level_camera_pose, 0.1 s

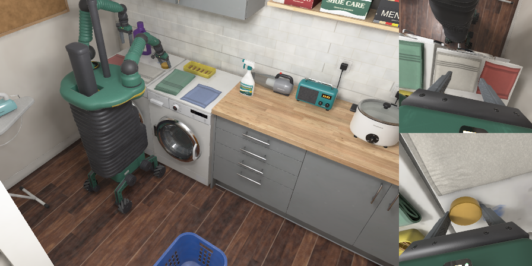R -283 1339 2442, 21 93 31, -84 0 54, 81. L -555 1067 2289, 1 100 0, -83 0 55, 76. Base. Camera 2205, 1 66 75, 100 -1 0
R429835861521593531416500554081 L361767822501600500417500555076 B500500500

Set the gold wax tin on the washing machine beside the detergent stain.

R429835861521593531416500554104
